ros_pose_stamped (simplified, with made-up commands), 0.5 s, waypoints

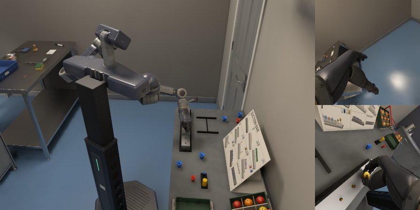R 354 -301 937, -3 6 -100, -60 -80 -3, 17, tips 16 31 124, 24 62 125, 5 64 125, -10 43 56, -22 41 51. L 426 451 1184, 0 -1 -100, -82 -57 0, 96, tips 15 12 123, 21 -106 124, 4 -106 125, -13 -107 122, -28 -104 102. Base. Camera -813 -926 2023, 67 49 -56, 58 -81 -2
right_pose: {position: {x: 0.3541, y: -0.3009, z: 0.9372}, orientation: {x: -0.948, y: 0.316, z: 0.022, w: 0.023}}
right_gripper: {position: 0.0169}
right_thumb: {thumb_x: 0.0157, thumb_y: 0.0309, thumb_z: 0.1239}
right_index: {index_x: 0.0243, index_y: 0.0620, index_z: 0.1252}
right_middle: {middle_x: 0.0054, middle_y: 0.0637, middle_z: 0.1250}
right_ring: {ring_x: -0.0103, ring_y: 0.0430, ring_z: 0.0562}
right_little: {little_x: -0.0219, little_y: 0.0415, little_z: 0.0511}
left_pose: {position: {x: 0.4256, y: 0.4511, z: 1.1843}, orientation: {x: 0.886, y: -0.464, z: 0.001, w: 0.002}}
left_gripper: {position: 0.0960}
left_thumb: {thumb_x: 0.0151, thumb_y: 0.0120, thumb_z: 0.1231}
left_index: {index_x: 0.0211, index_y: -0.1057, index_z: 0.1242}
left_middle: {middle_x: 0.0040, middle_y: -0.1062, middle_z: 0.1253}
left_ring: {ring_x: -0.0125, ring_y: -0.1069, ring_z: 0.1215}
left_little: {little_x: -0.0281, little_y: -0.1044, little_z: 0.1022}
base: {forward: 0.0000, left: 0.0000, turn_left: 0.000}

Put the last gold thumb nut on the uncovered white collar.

right_pose: {position: {x: 0.3537, y: -0.3036, z: 0.9370}, orientation: {x: -0.652, y: 0.757, z: 0.005, w: 0.031}}
right_gripper: {position: 0.0020}
right_thumb: {thumb_x: 0.0158, thumb_y: 0.0428, thumb_z: 0.1209}
right_index: {index_x: 0.0234, index_y: 0.0569, index_z: 0.1232}
right_middle: {middle_x: 0.0053, middle_y: 0.0562, middle_z: 0.1221}
right_ring: {ring_x: -0.0107, ring_y: 0.0425, ring_z: 0.0557}
right_little: {little_x: -0.0212, little_y: 0.0406, little_z: 0.0520}
left_pose: {position: {x: 0.4257, y: 0.4509, z: 1.1839}, orientation: {x: 0.886, y: -0.464, z: 0.001, w: 0.002}}
base: {forward: 0.0000, left: 0.0001, turn_left: 0.000}
